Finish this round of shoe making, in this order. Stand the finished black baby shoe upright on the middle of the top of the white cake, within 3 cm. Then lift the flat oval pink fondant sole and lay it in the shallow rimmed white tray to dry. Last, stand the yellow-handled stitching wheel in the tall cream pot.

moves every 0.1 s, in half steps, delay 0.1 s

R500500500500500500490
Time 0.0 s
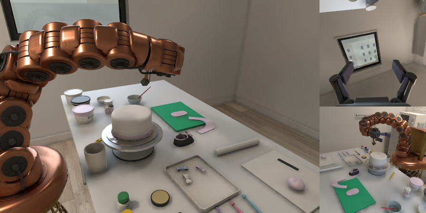C524 R462549476431507572428486432096e469527389

R508508496493502499500
R519522493484504500500
R534542487469510500500
R551564482452516502500
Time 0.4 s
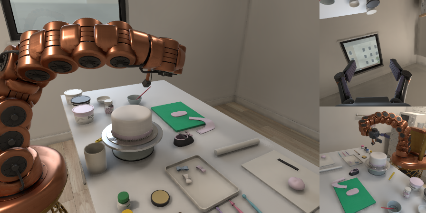C524 R465552475433513573426481435086e469526389

R564580476440522500500
R573590472438528500500
R574590470438536500500
R575590472439542499500
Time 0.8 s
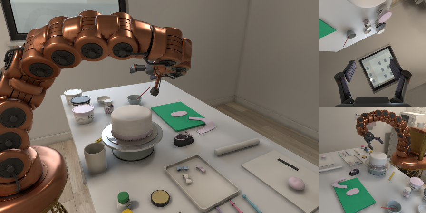C524 R481572469447546572417456467086e471520392

R574590470443546497500
R575590469447550495500
R577590467451556490500
R578590469455558489500
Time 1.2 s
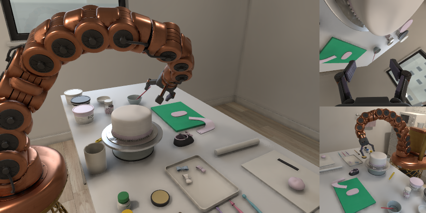C524 R495588464468570564413452509086e471517395

R575592469459562487500
R577590470464564483500
R570582472471562479500
R563574474475560474500
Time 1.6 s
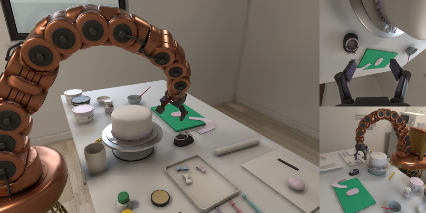C524 R511607458500587550424468556086e469517403

R546560479482548475500
R529544487488532480500
R514524496493516486500
R504512501
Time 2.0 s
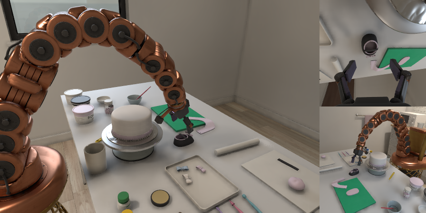C524 R520618454525590537440484579086e465520412

R499502502498502499500
hold
hold
R503516503
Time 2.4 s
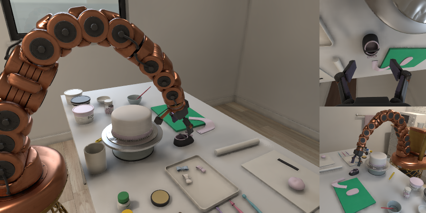C524 R520619454527590535441486580086e464521414

R505534507500502500500
R505552509
R507560511
R505554509
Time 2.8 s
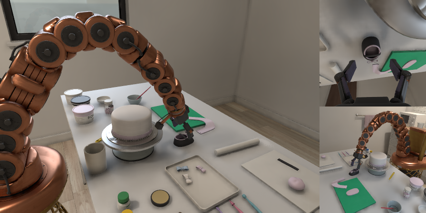C524 R521627456527590535442486580086e467525415

R504538508501502498500
R503526505
R503520503
hold
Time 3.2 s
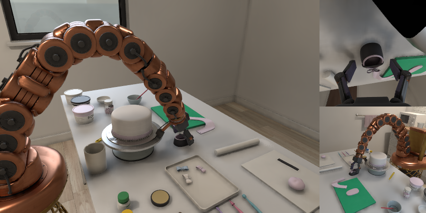C524 R522635458527589535443486581086e471532417

R500504500
hold
hold
hold
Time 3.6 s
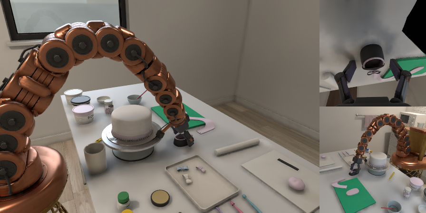C524 R522636458527589535443486581086e472533417

R500500500500500500464
hold
hold
hold
hold
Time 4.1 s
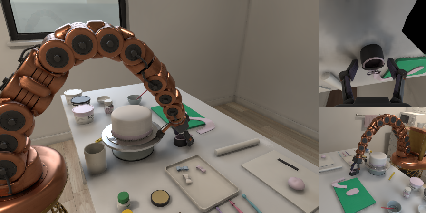C524 R522636458527589535443486581072e472533417

hold
hold
hold
R498494499
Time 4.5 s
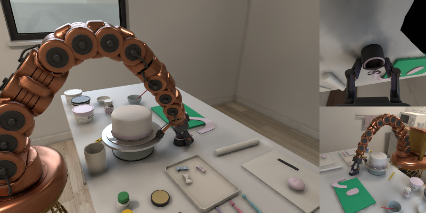C524 R522636458528589535443486581058e472533417

R497484497
R497470495
R494458492
R494456492
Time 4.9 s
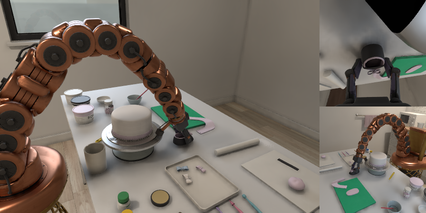C524 R522633457528589535443486581058e470530417

R497464495
R500478497
hold
hold
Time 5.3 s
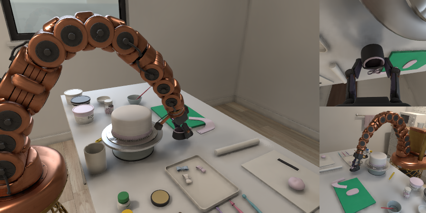C524 R521625456528589535443486581058e467525415

hold
R494484498498496499500
R487464494498492499500
R475440490497488500500
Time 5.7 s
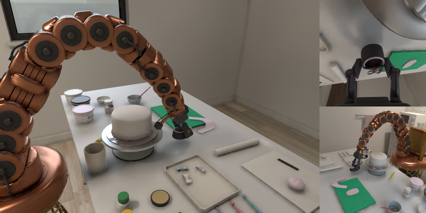C524 R520624456528589535442486580058e466524415

R466420488497482500500e461444472
R457396485497478500500
R450386482497474503500
R440384481499472502500
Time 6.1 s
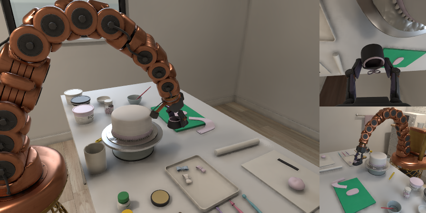C524 R512605453524590537431489572058e454508408

R426396480500470503500
R402426481500472503500
R384460479499472504500
R373486481501472506500
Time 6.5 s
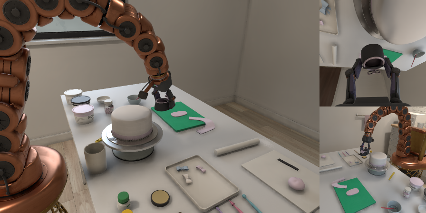C524 R498588449517590540420489558058e441499401

R378500482502474504500
R396510484502478504500e453496456
R424514489502484504500
R457522493499490504500
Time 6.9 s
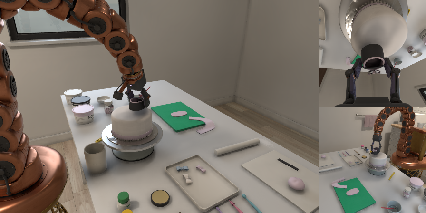C524 R473587445509589544411488544058e427495391

R484522497
R497522500
R500516500
R498510499
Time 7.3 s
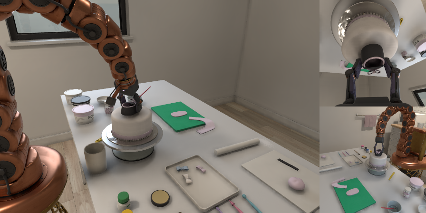C524 R468591444506590544409486540058e427497390

R498504499
hold
hold
hold
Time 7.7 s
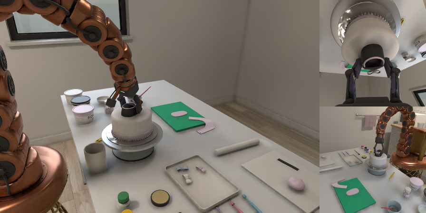C524 R468592444506590544409487540058e427497390

R499502502502500501520
hold
R498502499
hold
hold
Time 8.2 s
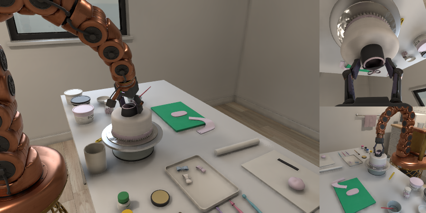C524 R468593444506589545409486540070e427497389

hold
R498492499
R499476494
R501458493498498499500
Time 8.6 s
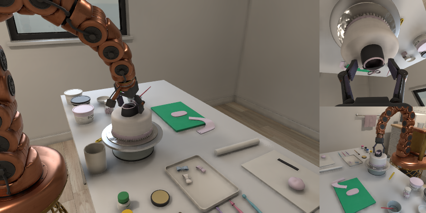C524 R467592444506589545409486540078e427497389

R504444495498496496500
R512446520495484488500
R527458559489464475500
R540476590486450467500
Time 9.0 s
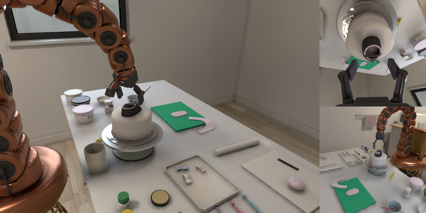C524 R468582444507590543407491536078e422492390

R546486601485444464500
R550500599485442464500
R553512593487440466500
R550522583486440467500
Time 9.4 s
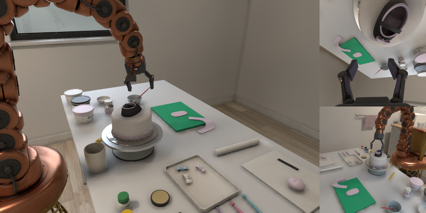C524 R478578464514592536401516497078e427492408

R551530579486440467500
R549540572483440468500
R552544569483440468500
R550548568482440469500
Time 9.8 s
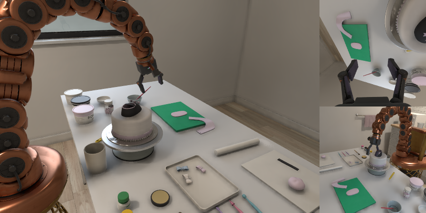C524 R488584480519593532418533454078e436499424

R553550568483438470500
R553552568480438471500
R554556566480438471500
R555556569479438472500
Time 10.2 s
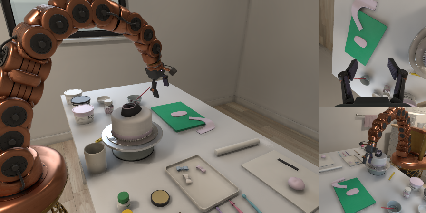C524 R499594494524593527453536419078e445509439

R556556567478440474500
R556554570478440474500
R552556566476440472500
R550550562475442474500
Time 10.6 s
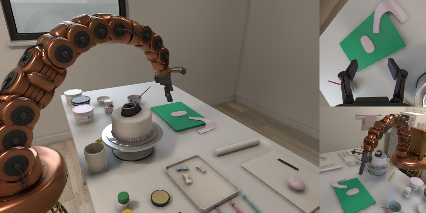C524 R511605508529593523499525403078e453523454

R548546558475444474500
R540542546478456479500
R528536529486470486500
R518522515495484491500
